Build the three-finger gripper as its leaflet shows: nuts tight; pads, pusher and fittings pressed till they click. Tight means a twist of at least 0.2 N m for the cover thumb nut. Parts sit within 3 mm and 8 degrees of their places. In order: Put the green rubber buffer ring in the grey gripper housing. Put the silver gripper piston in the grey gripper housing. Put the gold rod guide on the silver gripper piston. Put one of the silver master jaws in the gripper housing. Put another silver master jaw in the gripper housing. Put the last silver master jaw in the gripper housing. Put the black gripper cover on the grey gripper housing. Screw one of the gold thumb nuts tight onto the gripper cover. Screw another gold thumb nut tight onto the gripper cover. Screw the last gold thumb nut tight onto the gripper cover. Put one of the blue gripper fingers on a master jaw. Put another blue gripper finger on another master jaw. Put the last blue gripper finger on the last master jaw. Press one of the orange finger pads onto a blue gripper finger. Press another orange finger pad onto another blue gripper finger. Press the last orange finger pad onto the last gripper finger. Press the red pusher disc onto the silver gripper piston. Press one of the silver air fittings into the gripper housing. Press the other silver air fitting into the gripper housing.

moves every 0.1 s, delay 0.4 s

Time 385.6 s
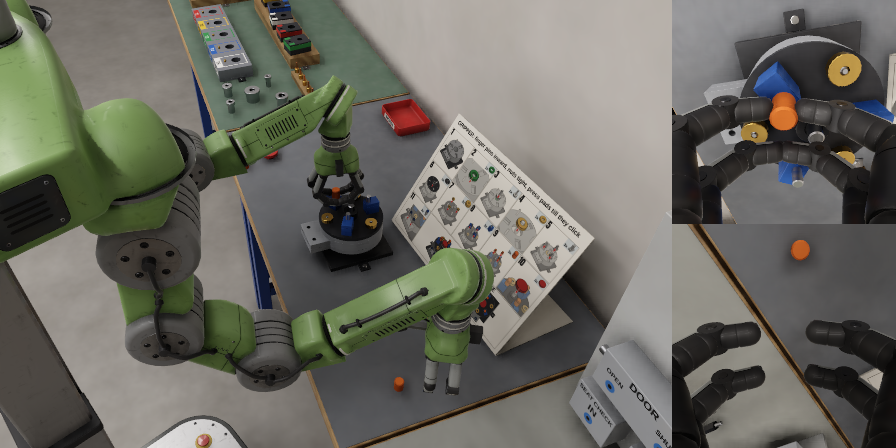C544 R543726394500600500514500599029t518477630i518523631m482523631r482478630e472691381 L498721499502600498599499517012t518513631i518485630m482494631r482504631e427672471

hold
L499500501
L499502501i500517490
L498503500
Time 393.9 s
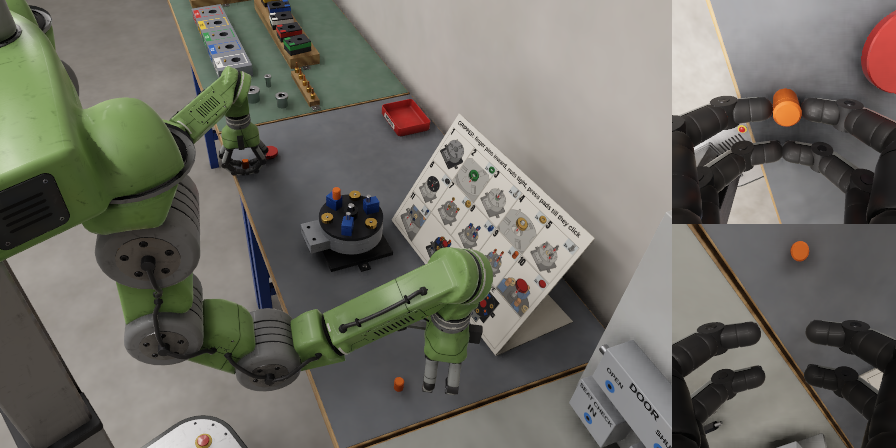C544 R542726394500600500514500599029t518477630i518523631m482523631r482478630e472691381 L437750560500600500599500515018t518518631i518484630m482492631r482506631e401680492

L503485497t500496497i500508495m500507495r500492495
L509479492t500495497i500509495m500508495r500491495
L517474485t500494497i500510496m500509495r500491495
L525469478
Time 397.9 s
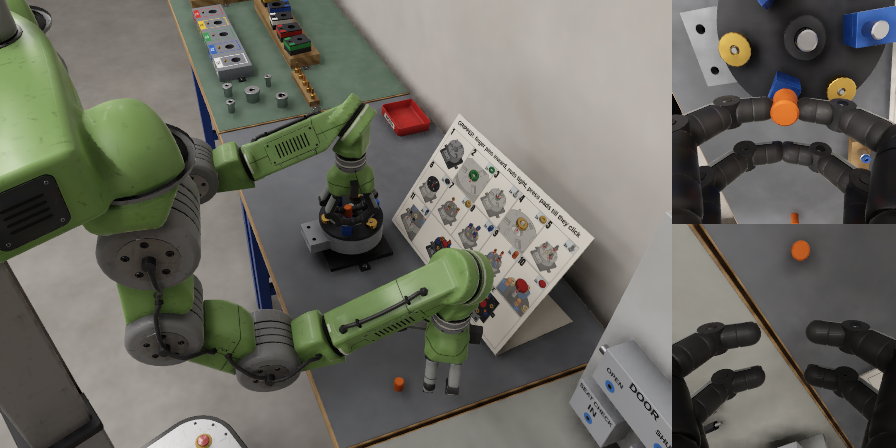C544 R543726394500600500514500599029t518477630i518523631m482523631r482478630e472691381 L504719481500600500598500517012t518514630i518486630m482494630r482505630e431671463

L498500501
hold
Lt500494497m500510495r500490495
L498499500
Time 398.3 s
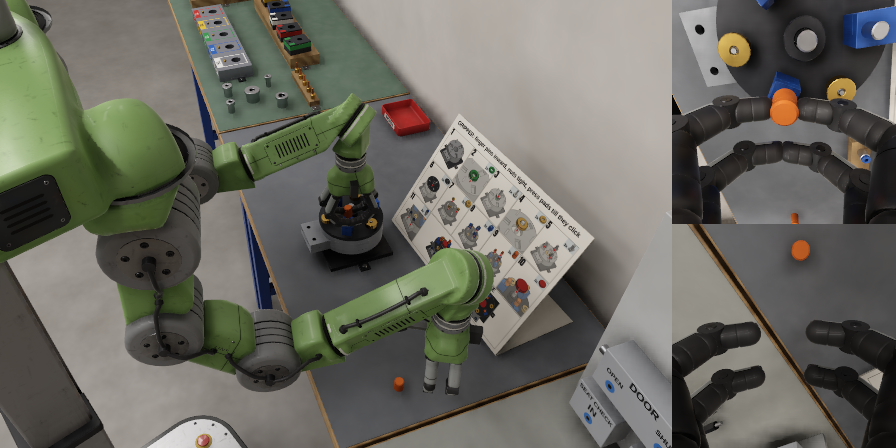C544 R543726394500600500514500599029t518477630i518523631m482523631r482478630e472691381 L505719481500600500598500517013t518514631i518486631m482494630r482505631e431671464

hold
Lt500492496i500511494m500511493r500489493
L499502499t500489494i500515491m500516489r500484489
L499504499i500516491
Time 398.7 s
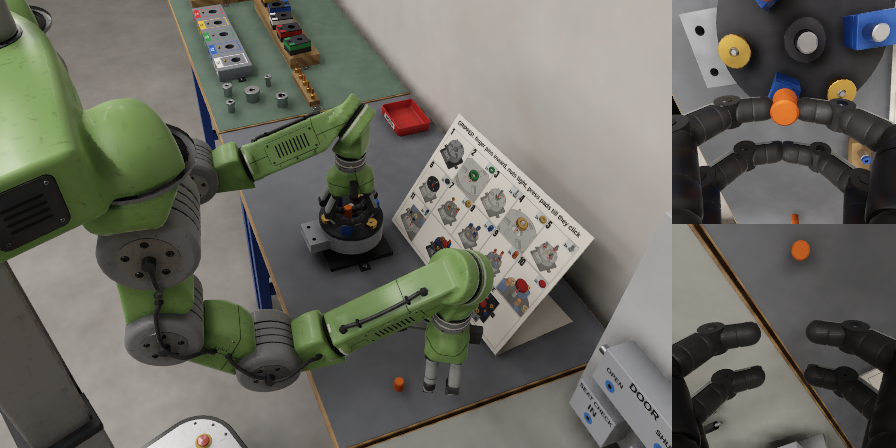C544 R543726394500600500514500599029t518477630i518523631m482523631r482478630e472691381 L504719482500600500598500517012t518514631i518486631m482494631r482505631e431672464

L499505499
L499504500
L499504500
L499504500
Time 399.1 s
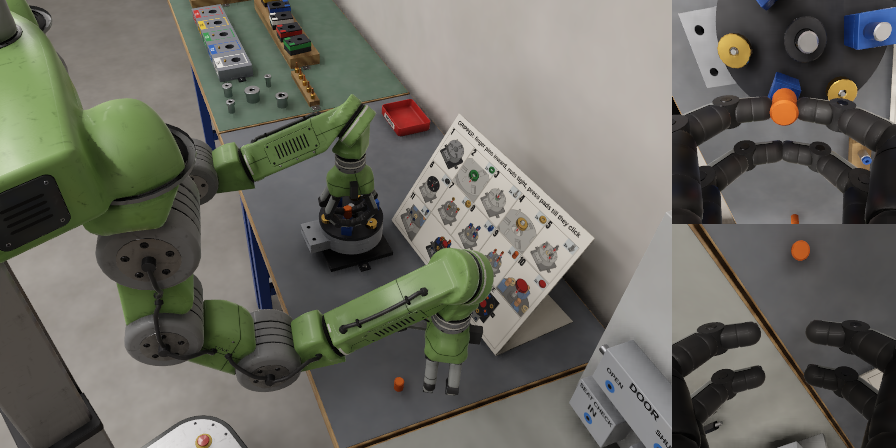C544 R543726394500600500514500599029t518477630i518523631m482523631r482478630e472691381 L504720481500600500599500517012t519514631i518486631m482494631r482505631e431672464

hold
hold
L498500500
L498498500
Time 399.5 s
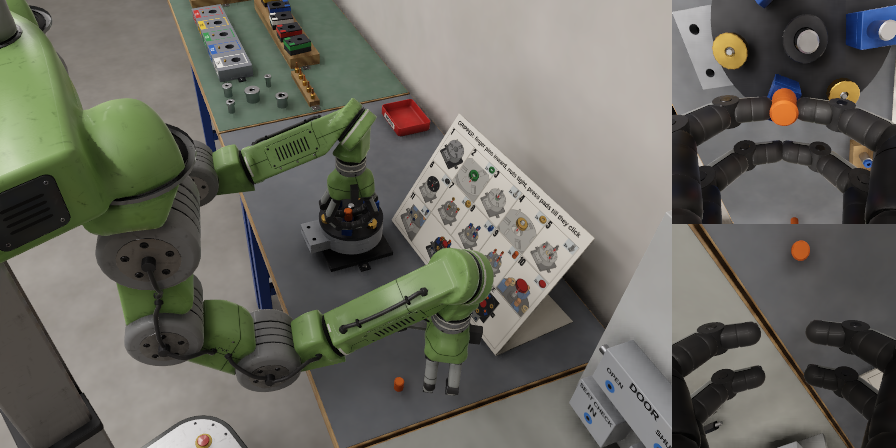C544 R542726394500600500514500599029t518477630i518523631m482523631r482478630e472691381 L505722481500600500598500517012t519514631i518486630m482494631r482505631e431673463

L498495500
L498493500
L498493501
hold
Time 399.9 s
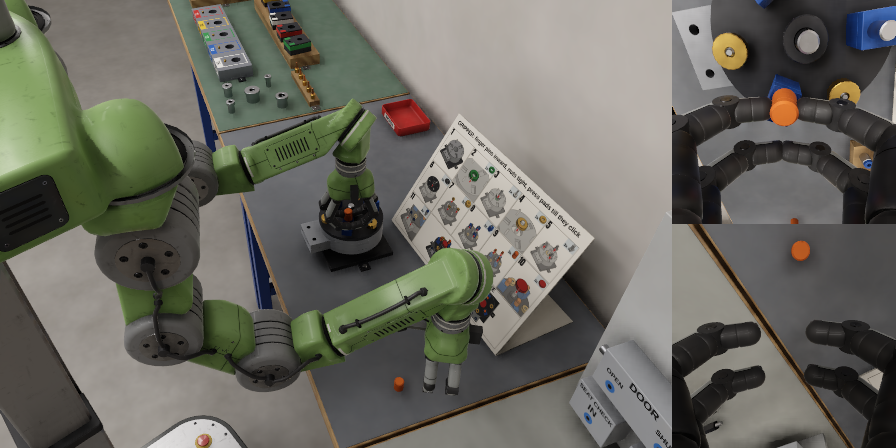C544 R543726394500600500514500599029t518477630i518523631m482523631r482478630e472691381 L505722481500600500598500517012t519514631i518486630m482494631r482505631e431673463

L499497500
hold
hold
hold
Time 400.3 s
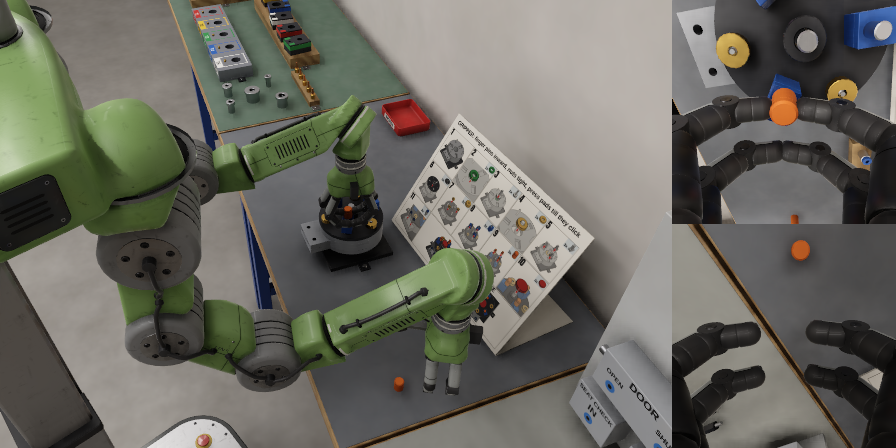C544 R543726394500600500514500599029t518477630i518523631m482523631r482478630e472691381 L505720481500600500598500517012t519514631i518485631m482494631r482505631e431672463

L499501501
L499502501
L499503501
L498503500
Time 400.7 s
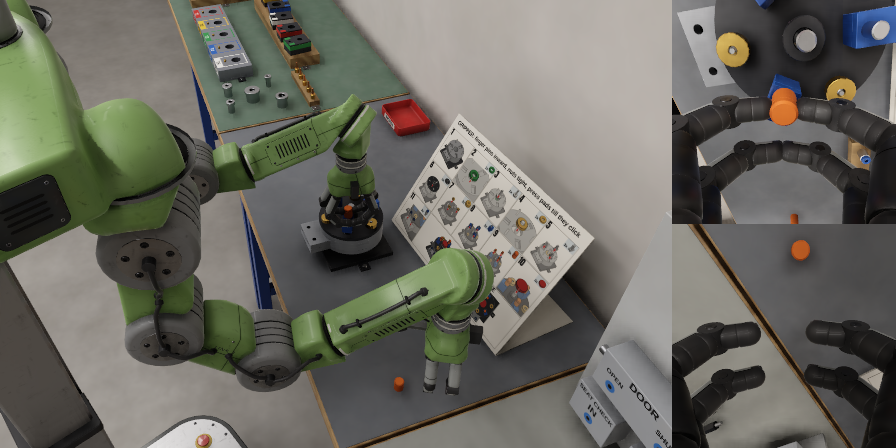C544 R543726394500600500514500599029t518477630i518523631m482523631r482478630e472691381 L505720481500600500598500517012t519514631i518485631m482494631r482505631e431672464

L498503500
L498502500
hold
L498500500
